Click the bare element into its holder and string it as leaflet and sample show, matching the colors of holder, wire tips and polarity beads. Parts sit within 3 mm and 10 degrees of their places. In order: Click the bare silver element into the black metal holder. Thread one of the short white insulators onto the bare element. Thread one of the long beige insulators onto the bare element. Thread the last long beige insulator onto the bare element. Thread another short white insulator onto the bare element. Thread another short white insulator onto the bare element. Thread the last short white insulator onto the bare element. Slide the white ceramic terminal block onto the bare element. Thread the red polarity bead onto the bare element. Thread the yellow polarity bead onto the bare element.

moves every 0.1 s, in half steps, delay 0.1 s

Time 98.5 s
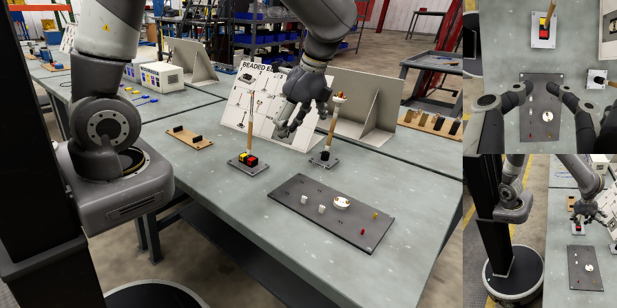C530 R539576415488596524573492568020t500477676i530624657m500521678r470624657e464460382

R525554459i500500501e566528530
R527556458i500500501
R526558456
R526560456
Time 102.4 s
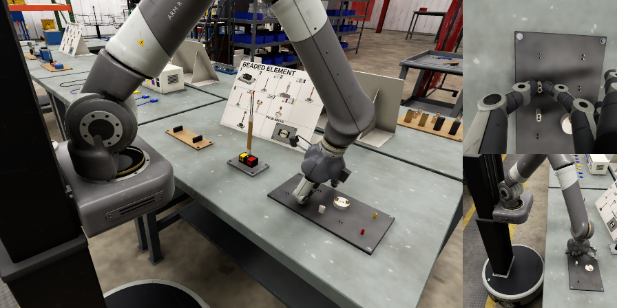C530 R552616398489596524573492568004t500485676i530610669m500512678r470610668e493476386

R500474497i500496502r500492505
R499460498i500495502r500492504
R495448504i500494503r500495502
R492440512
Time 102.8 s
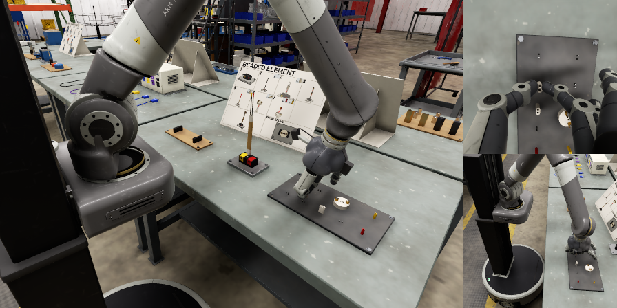C530 R552609398489596524573492568004t500485676i530603673m500512678r470600674e490473385

R489436518i500494502r500497501
R484436524
R480436531
R475440535
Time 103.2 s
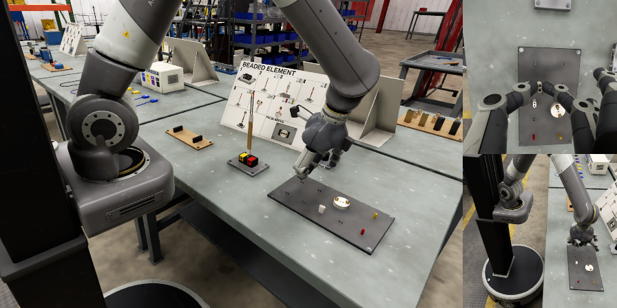C530 R550595402489597524573491568004t500485676i530595676m500512678r470596676e480467384

R472442535
R474444537
R474446537
R474446537
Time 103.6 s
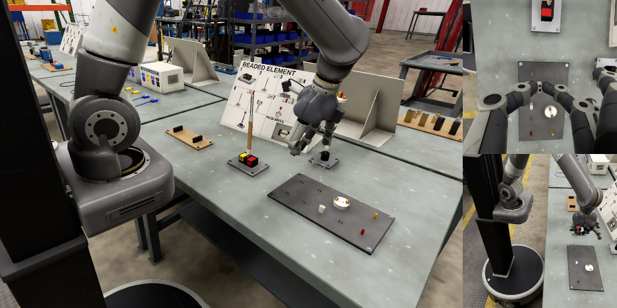C530 R544582411489597524573491568004t500485676i530594676m500512678r470595676e468462383

R474444537
R475442532
R475440532
R475440535
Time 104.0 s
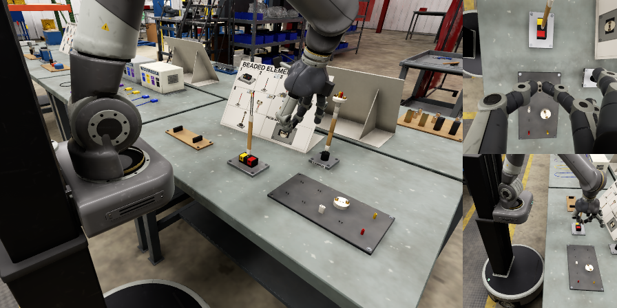C530 R538568420489597524573492568004t500485676i530594676m500512678r470595676e457458380

R475442538
R469448540
R466456543
R460468548
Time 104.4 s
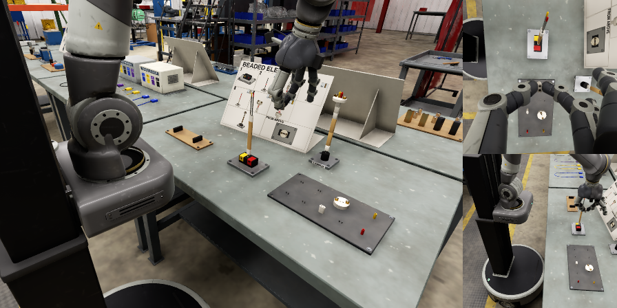C530 R533556428489597524573492568004t500485676i530594676m500512678r470595676e451457379

R458480553
R459492547
R462500539
R468502531
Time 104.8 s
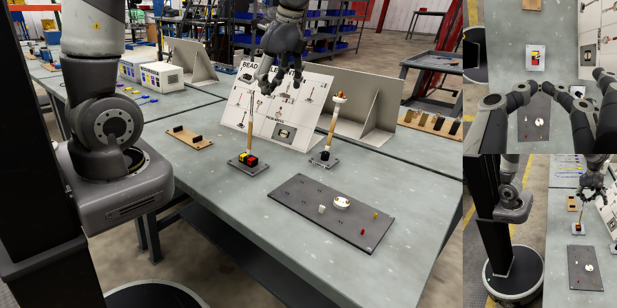C530 R524551439489597523573492568004t500485676i530594676m500512678r470595676e447456378

R476502524
R482500513
R488500505
hold
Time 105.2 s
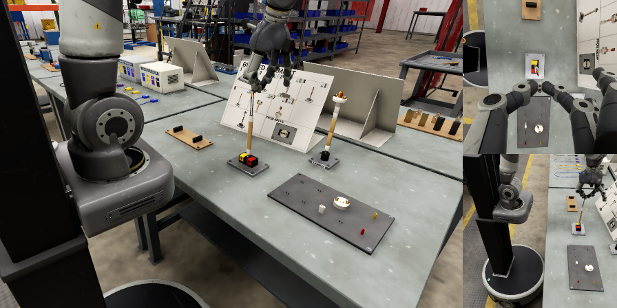C530 R519551445489597524573492568004t500485676i530594676m500512678r470595676e445456377

hold
hold
R499500498
R497500500
R493500501
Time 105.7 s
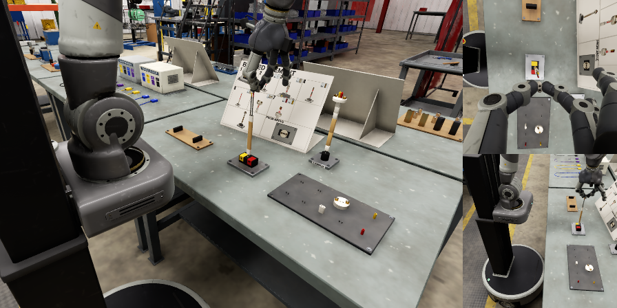C530 R519551446489596524573492568004t500485676i530594676m500512678r470595676e445456377

R490500501
R491500502
R494500502
R494500502
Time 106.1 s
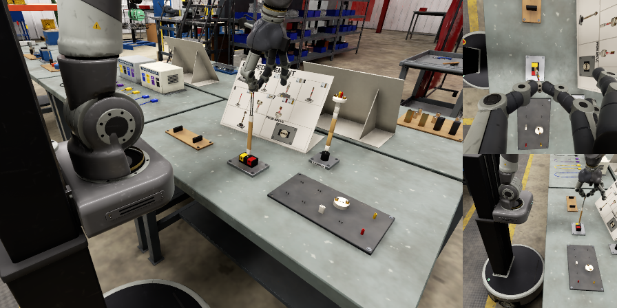C530 R517551447489596524573492568004t500485676i530594676m500512678r470595676e444456377

R491500502
R491502502
R493502501
R496504501
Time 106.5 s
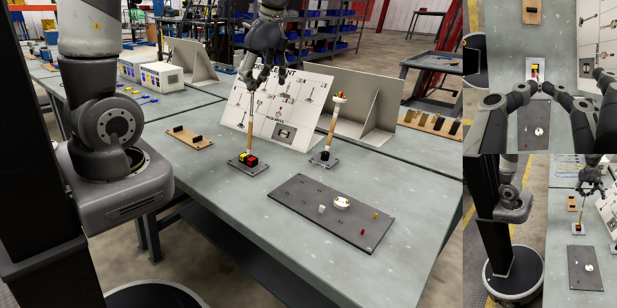C530 R516551448489596524573492568004t500485676i530594676m500512678r470595676e444456377

R496506501
hold
R497504497
hold
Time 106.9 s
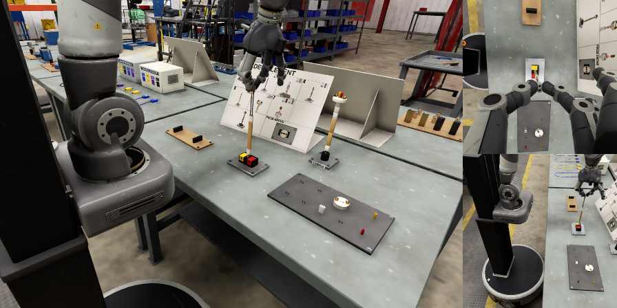C530 R515552449489596524573492568004t500485676i530594676m500512678r470595676e444456377

hold
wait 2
R497504497
R497506497
R499508498
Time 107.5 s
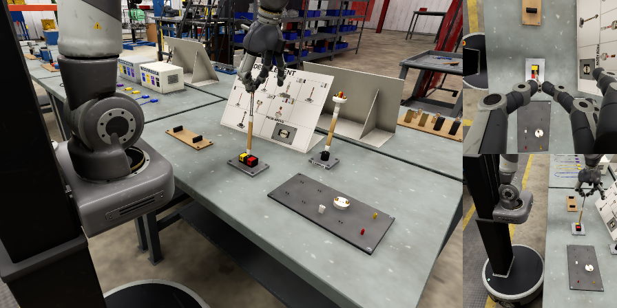C530 R515553449489596524573492568004t500485676i530594676m500512678r470595676e444456377

R500508497
R499510496
R498510494
R497510497
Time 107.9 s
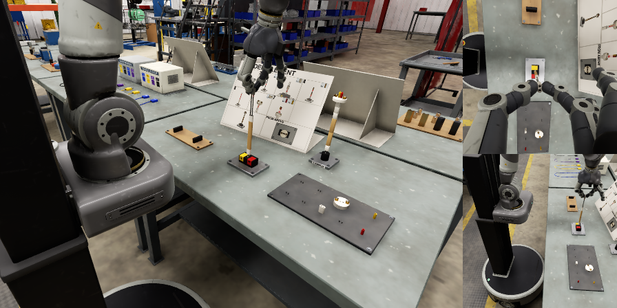C530 R515554449489596524573492568004t500485676i530594676m500512678r470595676e445456377

R497510497
R499510496
R499508496
R497508497
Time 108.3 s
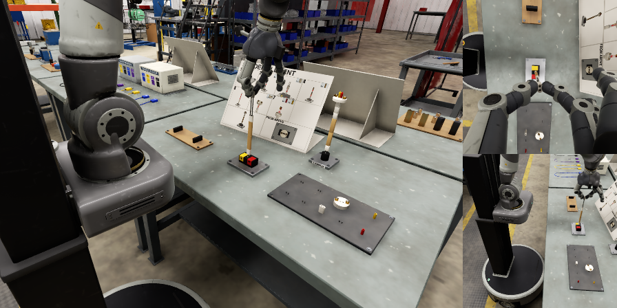C530 R515557448489596524573492568004t500485676i530594676m500512678r470595676e445456378

R497510497
R497508497
R499506498
R499504498
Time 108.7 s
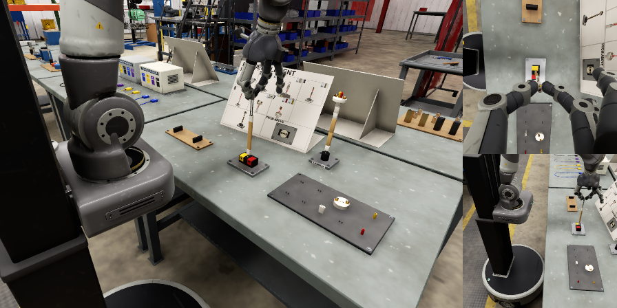C530 R515558448489596524573492568004t500485676i530594676m500512678r470595676e446456378

hold
hold
hold
hold
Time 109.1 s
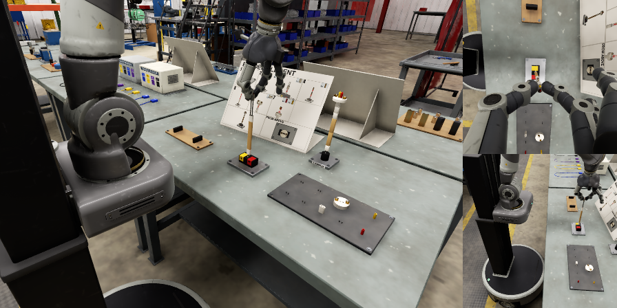C530 R515559449489596524573492568004t500485676i530594676m500512678r470595676e446456378

Rt500503499m500496499
Rt500501500m500499500
Rt500498500m500501500
Rt500497500m500503500
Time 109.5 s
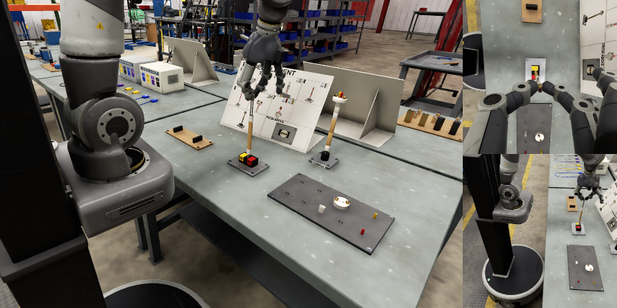C530 R515559449489596524573492568005t500485676i530594676m500513679r470595676e446456378

Rt500496499m500504499
Rt500492500i500509496m500508500r500508496
Ri500519490m500507500r500516491
Rm500505500r500517490
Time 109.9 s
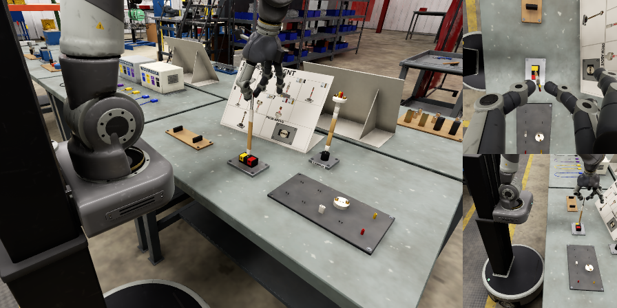C530 R515559449489596524573492568016t500479676i530599674m500519678r470599674e446456378

Ri500519488r500516490
Ri500513491r500512491
Ri500510492r500510492
Rr500507494
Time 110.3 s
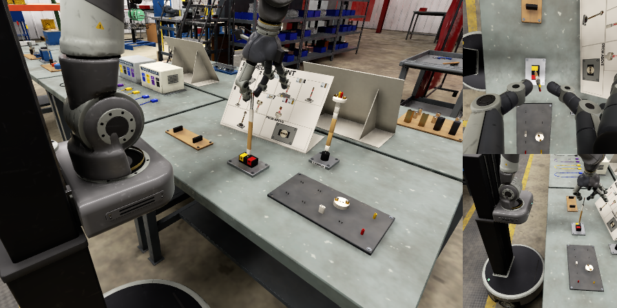C530 R515559449489596524573492568023t500476676i530621660m500522678r470618662e446456378

Rr500505496
Ri500503497
hold
R499500496t500501500m500499500
R503500492
R509500486
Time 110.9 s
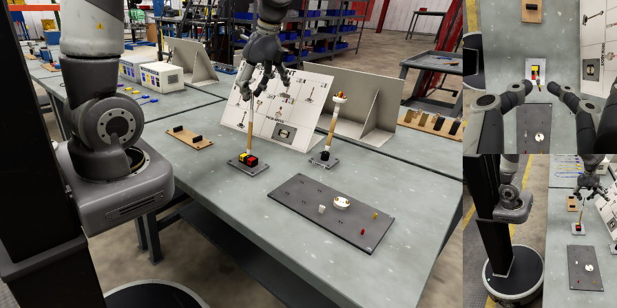C530 R515559448489596524573492568023t500476676i530622659m500522678r470624657e446456378

R517500480m500499500
R523500472
R529502464
R536504456
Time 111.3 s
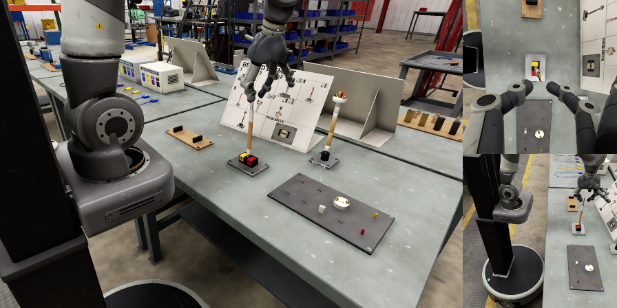C530 R519559445489596524573492568021t500476676i530622659m500521678r470624657e447456378

R542508447
R544514440
R544520438
R541524437
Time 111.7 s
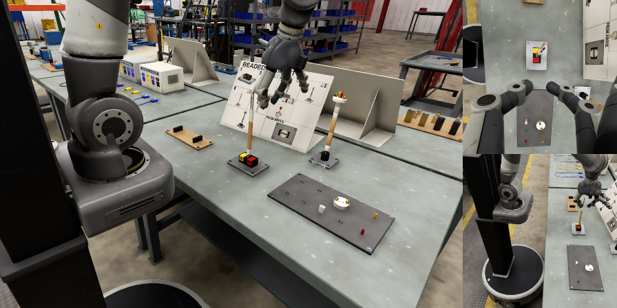C530 R528560434489596524573492568021t500476676i530622659m500521678r470624657e451457379

R541526440
R541530440
R541534443
R540540446
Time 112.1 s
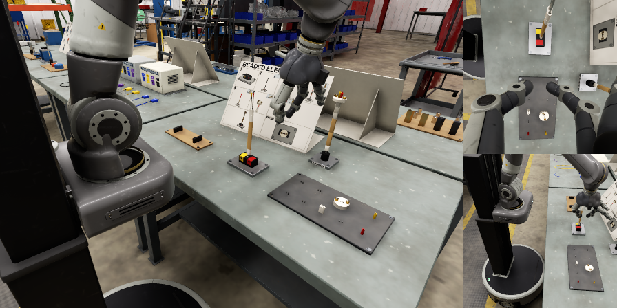C530 R537566421488596524573492568021t500476676i530622659m500521678r470624657e457458380

R538542446
R536544447e568526529
R535546448
R532548451
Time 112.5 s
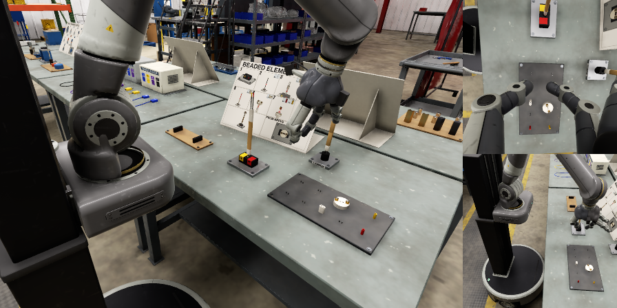C530 R547576408488596524573492568021t500477676i530622659m500521678r470624657e470462383

R532550451
R533550453
R530552455
R527556458
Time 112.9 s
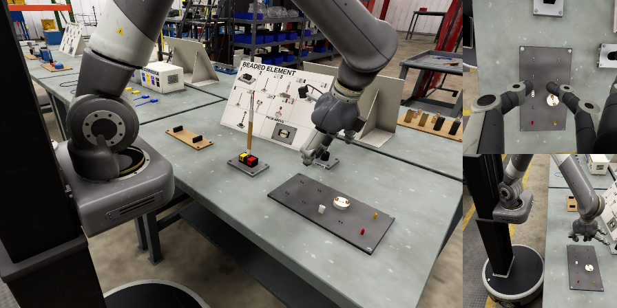C530 R554586399488596524573492568021t500477676i530622659m500521678r470624657e478466384

R525560459
R521562463
R516566470
R510564478
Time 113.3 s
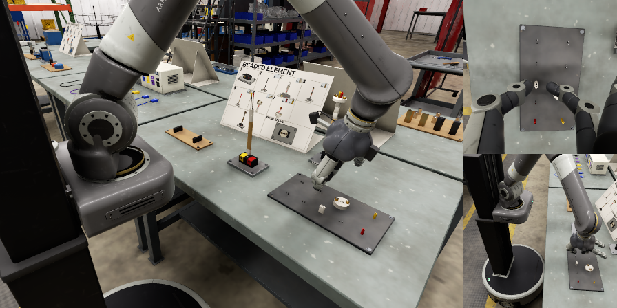C530 R560600390488596524573492568021t500477676i530622659m500521678r470624657e492474382

R504560489
R500550497
R498538501
R499528498
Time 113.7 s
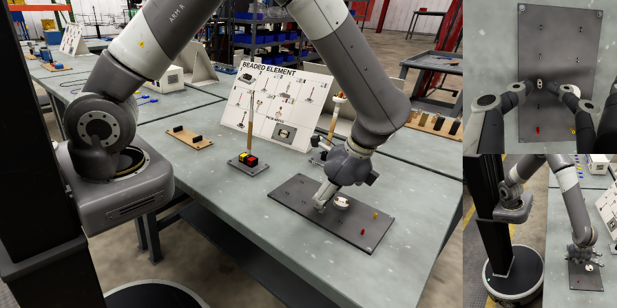C530 R561612388488596524573492568021t500477676i530622659m500521678r470624657e498479382

R497518497
R497510497
hold
hold
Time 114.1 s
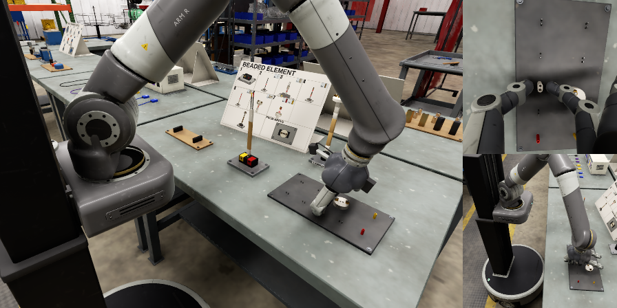C530 R561616388488596524573492568021t500477676i530622659m500521678r470624657e500480382

Rt500505500i500503497m500496500
R499502498m500495500
R500502500t500505500m500495500
Rt500505500i500503497m500495500
Rt500505500m500495500
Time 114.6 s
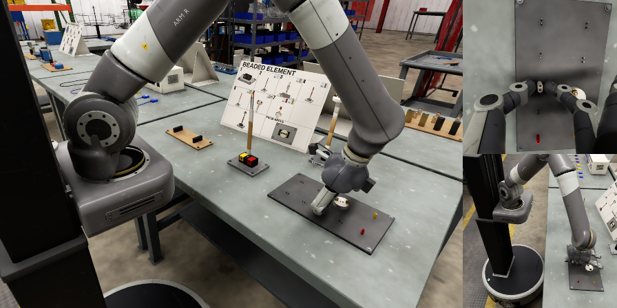C530 R561616388489596524573492568012t500481676i530622660m500517678r470624657e500480383

Rt500505500m500495500
Rt500505500m500495500
Rt500502499i500503497m500496498r500499501
Rt500505498i500499500m500491496r500495505
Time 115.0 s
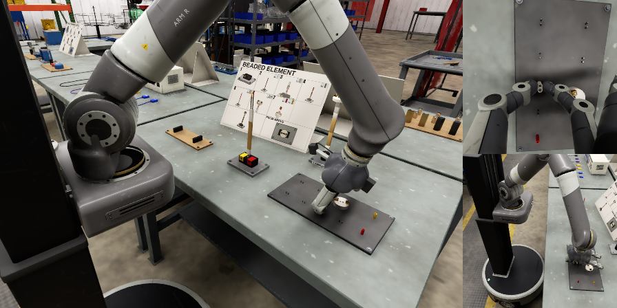C530 R561616388489596524573492568005t500485676i530621660m500513679r470624657e500480383

Rt500505497i500495504m500490495r500493506
Rt500507497i500493505m500490496r500493506
Ri500495504r500492506
Ri500497502r500492506
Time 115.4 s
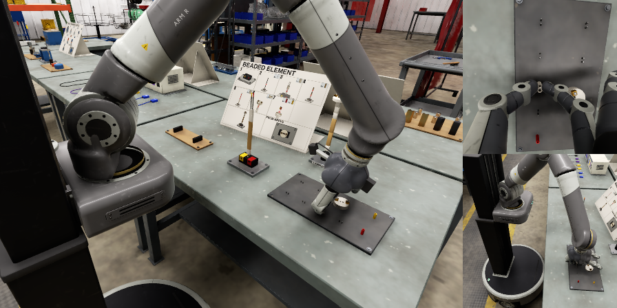C530 R561616389489596524573492568004t500485676i530613667m500512678r470618662e500480383

Ri500499500r500492506
Ri500499501r500492505
Ri500496502r500492505
Ri500494503r500494504
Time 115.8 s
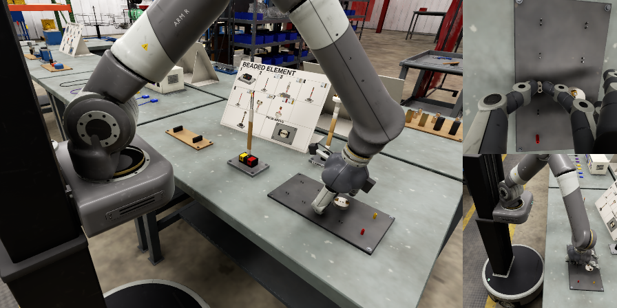C530 R561616389489596524573492568004t500485676i530609670m500512678r470609669e500480383

Ri500496502r500494504
Ri500495503r500496502
Ri500494503r500499500
hold
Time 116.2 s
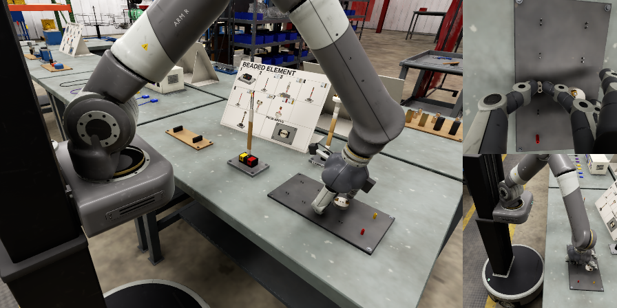C530 R561616389489596524573492568004t500485676i530602673m500512678r470601674e500480383

Ri500497501r500498501
R499498498i500497501r500496502
R499490498
R497480497
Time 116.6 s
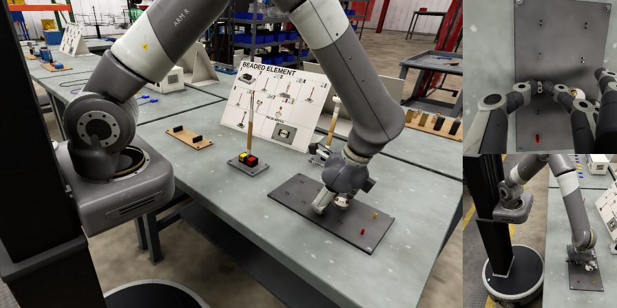C530 R561616389489596524573492568004t500485676i530597675m500512678r470600674e499480383

R497470497
R498460501i500499500r500498501
R495452504
R488444513
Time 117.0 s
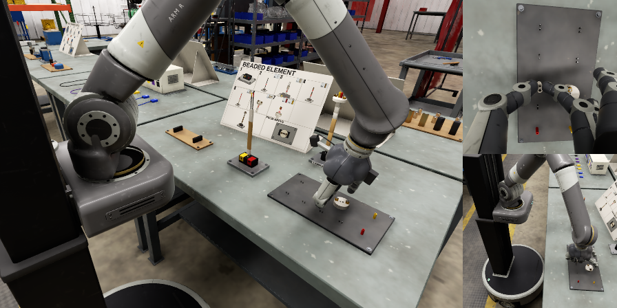C530 R561609389489596524573492568004t500485676i530595676m500512678r470598675e496477382

R479438521
R473438529
R471442534
R471446539
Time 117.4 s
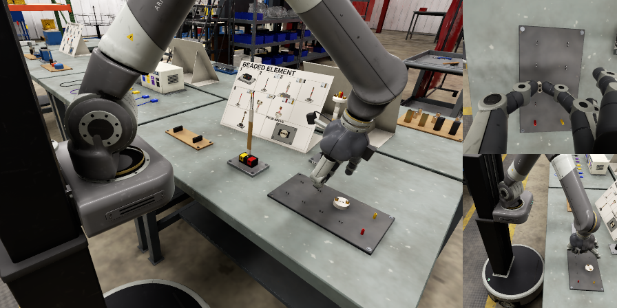C530 R557596393489597524573491568004t500485676i530595676m500512678r470597676e486470383

R469450543
R467450545
R467448545
R466450543
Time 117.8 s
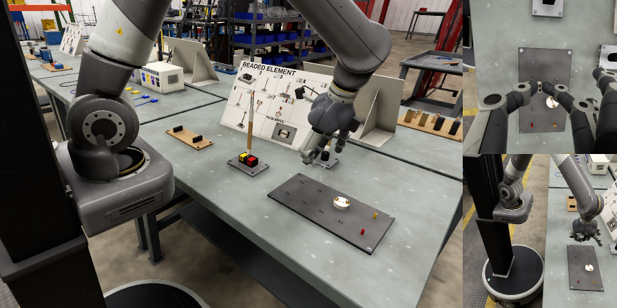C530 R551584403489597524573492568004t500485676i530595676m500512678r470597676e474464383

R468450542
R468448542
R466446540
R465446539
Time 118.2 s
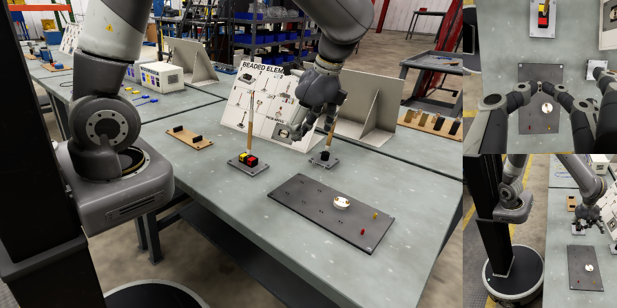C530 R544572413489597524573492568004t500485676i530595676m500512678r470597676e464460382

R465446539
R468448542
R467450545
R467456547
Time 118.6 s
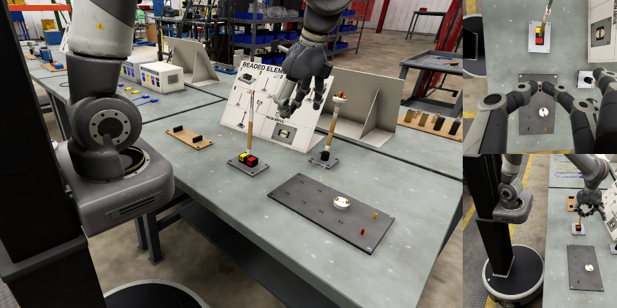C530 R536560423489597524573492568004t500485676i530595676m500512678r470597676e455457379

R463464549
R457474551
R454484554
R456494547
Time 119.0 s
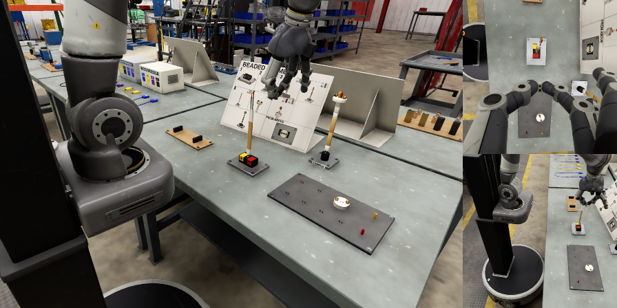C530 R529552434489597524573492568004t500485676i530595676m500512678r470597676e448456378

R461500537
R471500528
R476500521
R482504513
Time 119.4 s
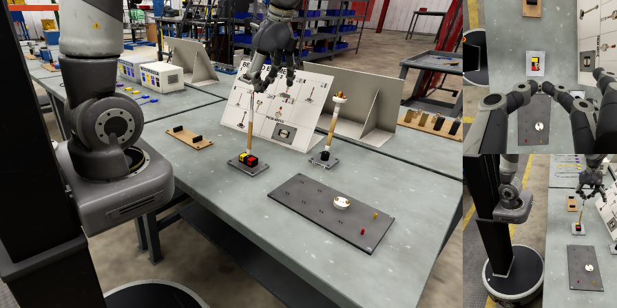C530 R520551443489597523573492568004t500485676i530595676m500512678r470597676e445456377

R488504505
R494502500
hold
hold
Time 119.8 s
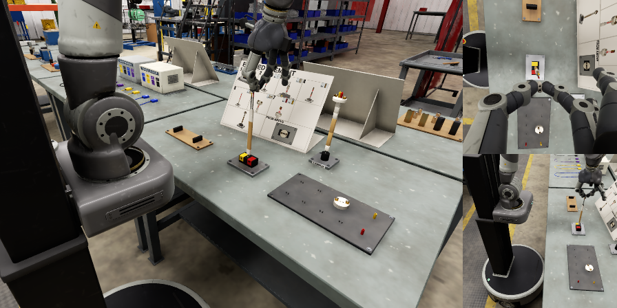C530 R518551446489596524573492568004t500485676i530595676m500512678r470597676e445456377

hold
R497502500
R496502501
R493500501
R493500501
R493500501
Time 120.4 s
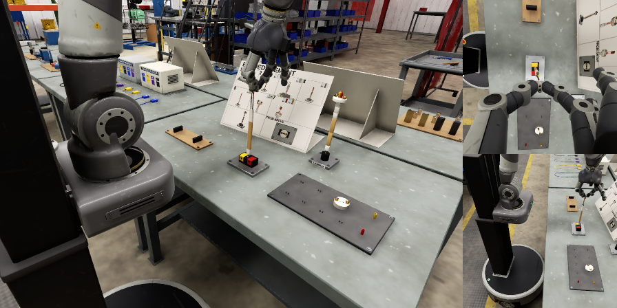C530 R517551446489596524573492568004t500485676i530595676m500512678r470597676e444456377

R494500502
R494502502
R493502501
R493502501
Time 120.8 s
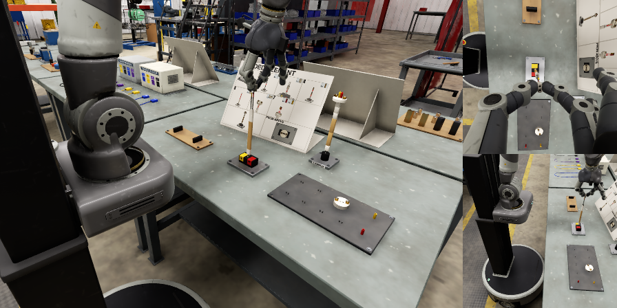C530 R516551447489596524573492568004t500485676i530595676m500512678r470597676e444456377

R496504501
R496506501
hold
R496502498
